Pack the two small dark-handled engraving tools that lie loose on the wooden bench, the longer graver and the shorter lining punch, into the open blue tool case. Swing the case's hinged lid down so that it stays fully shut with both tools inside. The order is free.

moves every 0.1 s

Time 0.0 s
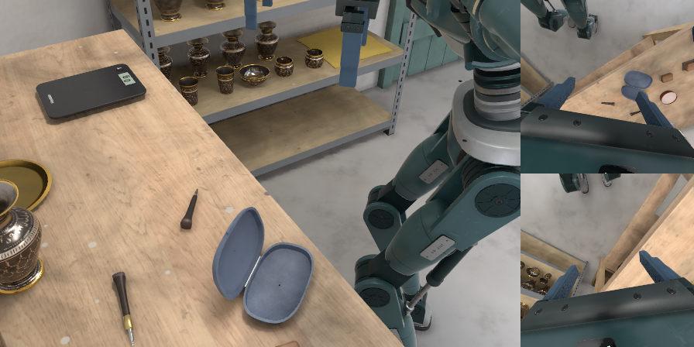C539 R498597492500600500475500403110e537555554 L528577402500600499474499403110e567550344

L500500500500500500494
L496504500500497500500e503495501
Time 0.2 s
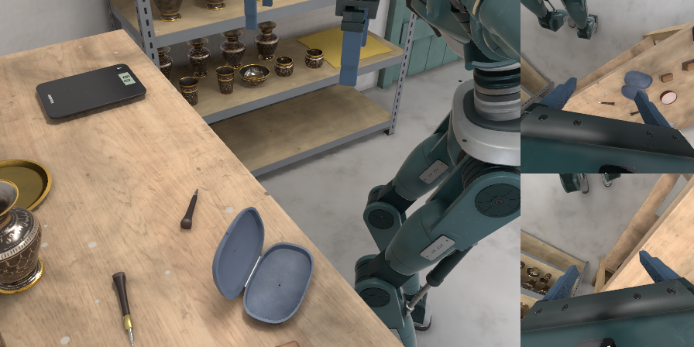C539 R498597492500600500475500403110e537555554 L528577402500600499474499403105e567550344

L490510500500492500490e506488502
L484515500500487500500e507480504
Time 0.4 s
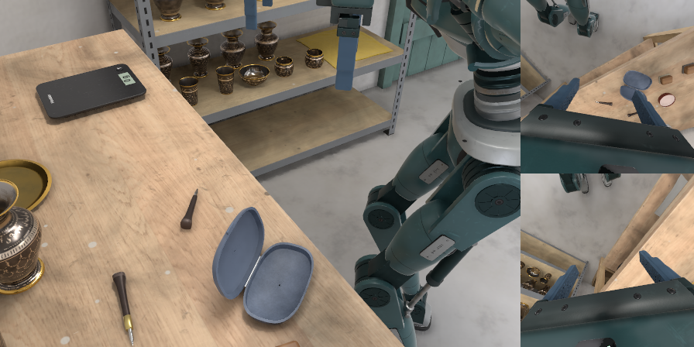C539 R498597492500600500475500403110e537555554 L526579402500600499479499402095e568548344

L479518501500483500490e503476506
L477520501500481500500e494485505
